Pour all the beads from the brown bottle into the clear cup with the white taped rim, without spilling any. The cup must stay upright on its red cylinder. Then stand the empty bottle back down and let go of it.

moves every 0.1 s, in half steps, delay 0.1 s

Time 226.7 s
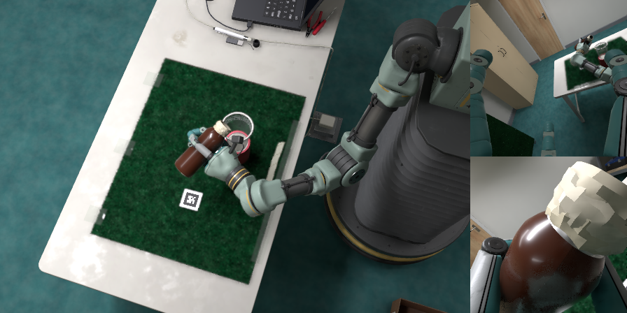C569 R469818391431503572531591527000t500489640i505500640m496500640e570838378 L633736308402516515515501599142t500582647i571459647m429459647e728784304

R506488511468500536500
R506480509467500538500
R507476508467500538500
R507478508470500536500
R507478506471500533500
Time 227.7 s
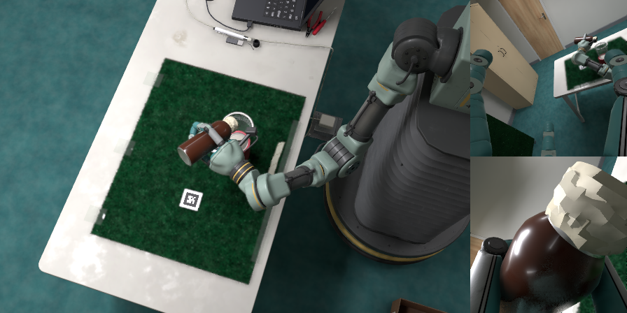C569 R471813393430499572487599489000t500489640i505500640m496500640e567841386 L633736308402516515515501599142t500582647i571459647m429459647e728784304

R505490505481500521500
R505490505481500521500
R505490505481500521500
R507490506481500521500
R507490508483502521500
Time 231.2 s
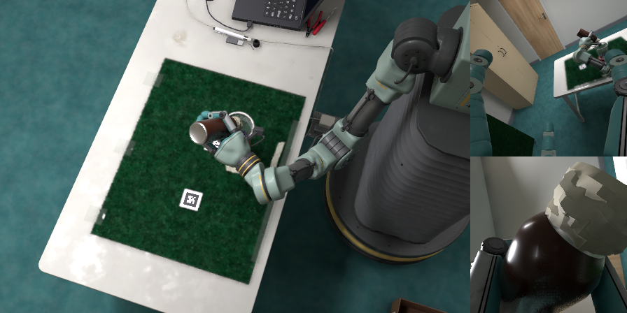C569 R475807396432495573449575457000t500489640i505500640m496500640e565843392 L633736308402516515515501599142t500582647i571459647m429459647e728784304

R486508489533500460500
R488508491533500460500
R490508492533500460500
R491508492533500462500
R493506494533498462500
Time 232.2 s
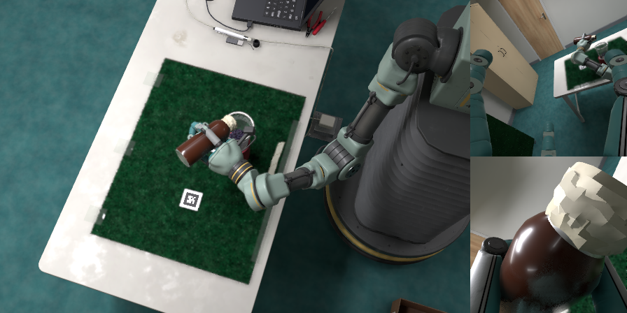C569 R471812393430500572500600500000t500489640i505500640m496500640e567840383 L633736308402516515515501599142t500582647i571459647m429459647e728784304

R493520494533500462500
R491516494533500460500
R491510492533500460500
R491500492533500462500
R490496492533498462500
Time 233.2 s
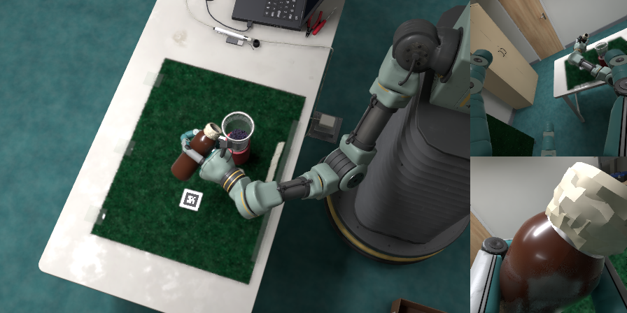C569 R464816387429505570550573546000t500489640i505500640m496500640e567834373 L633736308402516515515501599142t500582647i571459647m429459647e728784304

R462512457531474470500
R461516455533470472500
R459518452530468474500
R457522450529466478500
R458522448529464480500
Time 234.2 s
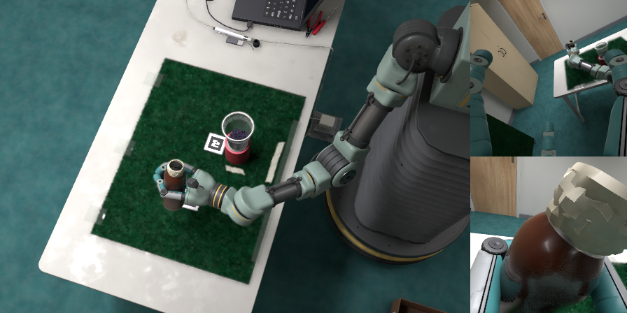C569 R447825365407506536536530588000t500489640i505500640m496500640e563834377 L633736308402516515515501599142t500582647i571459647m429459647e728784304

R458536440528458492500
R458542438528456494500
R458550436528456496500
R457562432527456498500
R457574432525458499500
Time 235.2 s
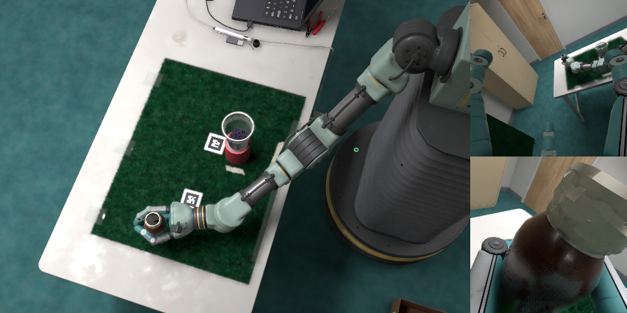C569 R431851340401507492492500600000t500488640i505500640m496500640e545829387 L633736308402516515515501599142t500582647i571459647m429459647e728784304

hold
hold
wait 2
Rt500513493i479490484m520490485
Rt500505498i492496496m507496496
Rt500499500i501500500m499500500
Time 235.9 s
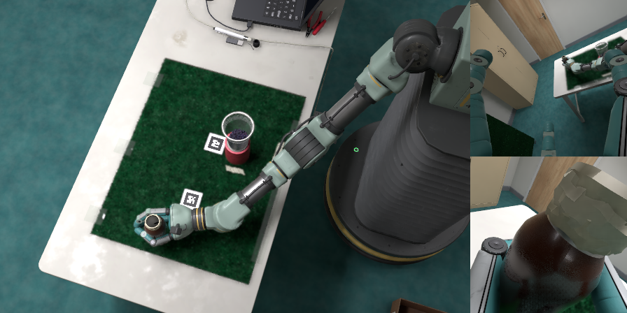C569 R431854340401507491491500600000t500488640i505500641m495500640e542826386 L633736308402516515515501599142t500582647i571459647m429459647e728784304

Rt500499500i502501500m499501500
Rt500498499i502500499m498501499
Rt500498499i503500499m497500499
Rt500484503i518510503m481510503
Rt500469505i532519504m467519505
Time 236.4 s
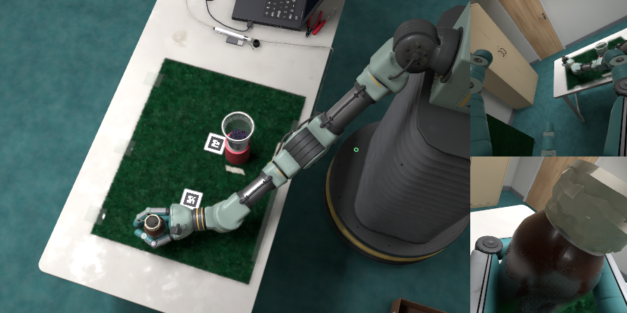C569 R431854340401507491491500600009t500482641i509503641m492504640e542826386 L633736308402516515515501599142t500582647i571459647m429459647e728784304

Rt500460504i537523503m462523504
Rt500479502i521514502m478514502
Rt500497501i507506501m492505501
hold
hold
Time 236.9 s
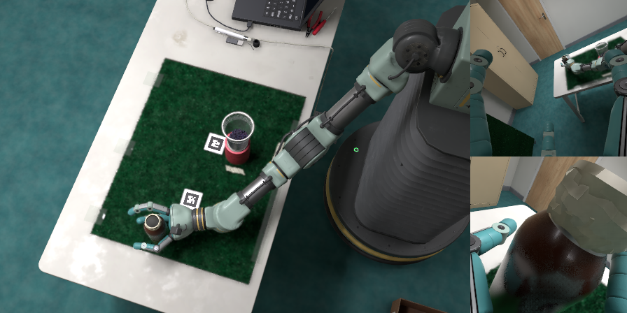C569 R431854340401507491491500600085t500449647i543525646m457525646e542826386 L633736308402516515515501599142t500582647i571459647m429459647e728784304

Rm501500500
R506496501t500496500i504502500m497502500
R516496501t500487500i512506500m489507500
R532494503t500479500i518510500m482511500
R556492506i515509500m485509500
R576486508
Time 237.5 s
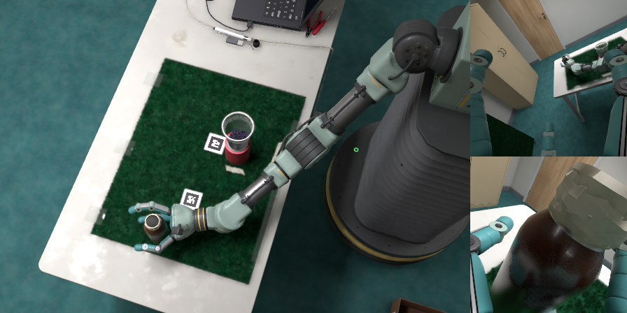C569 R433854340401507491491500600106t500438647i553530647m448530647e544828387 L633736308402516515515501599142t500582647i571459647m429459647e728784304

R596474512499500494500
R605460514501500488500e618564505
R606444519503502478500e600552509
R601432517504502470500e573534512
R598424513506500464500
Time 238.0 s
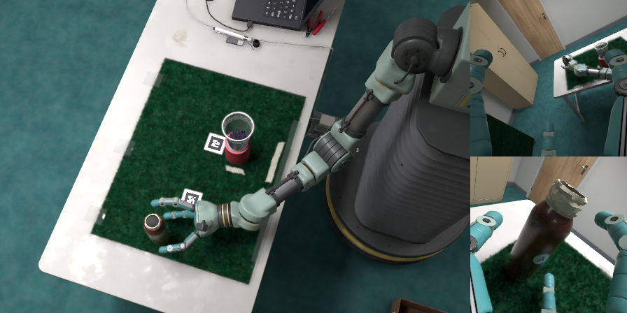C569 R450849342401513491491501600125t500429647i561535647m439535647e565842390 L633736308402516515515501599142t500582647i571459647m429459647e728784304

R599418507504498460500
R597412504504498462500
R593406504503498468500
R585410506503498474500
R573420505502500480500
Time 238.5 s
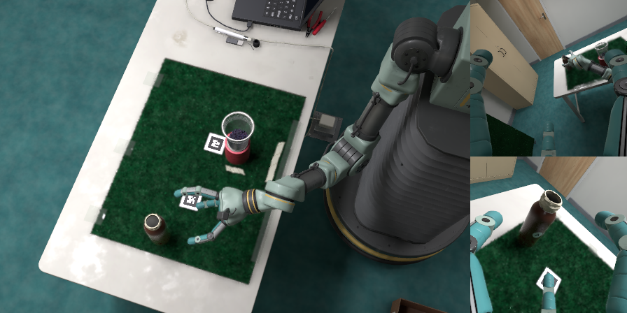C569 R470834344408537492491500600125t500429647i561536647m439535647e575844386 L633736308402516515515501599142t500582647i571459647m429459647e728784304

R550442505
hold
hold
R502492502
hold
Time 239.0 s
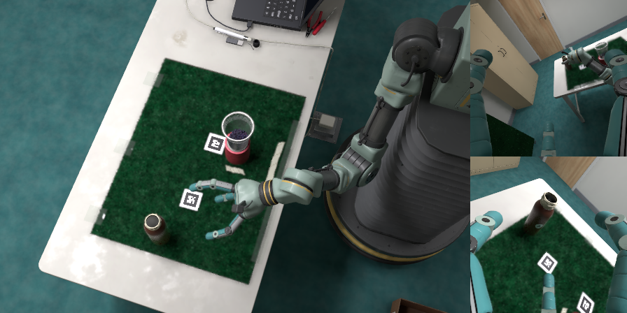C569 R480824344411545492491500600125t500429647i561536647m439535647e578841379 L633736308402516515515501599142t500582647i571459647m429459647e728784304

hold
hold
R502498502
hold
hold
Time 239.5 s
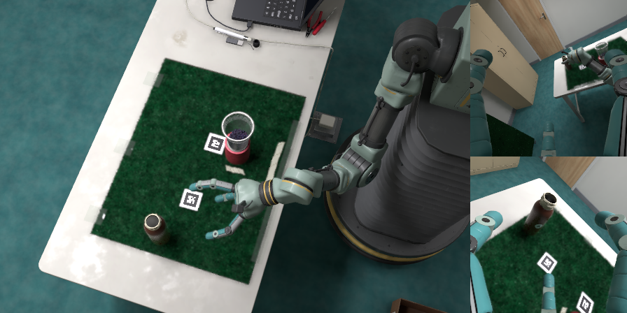C569 R480824345411545492491500600125t500429647i561536647m439535647e578841379 L633736308402516515515501599142t500582647i571459647m429459647e728784304

hold
hold
hold
hold
hold
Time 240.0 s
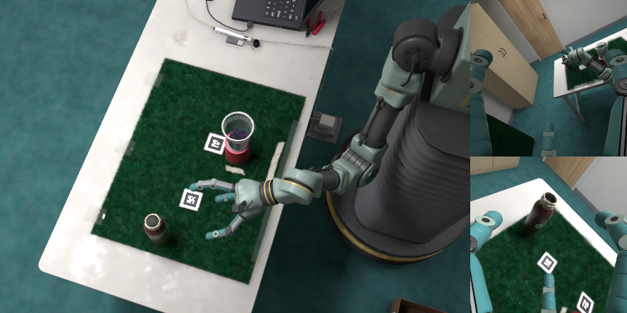C569 R480824345411545492491500600125t500429647i561536647m439535647e578841379 L633736308402516515515501599142t500582647i571459647m429459647e728784304

done
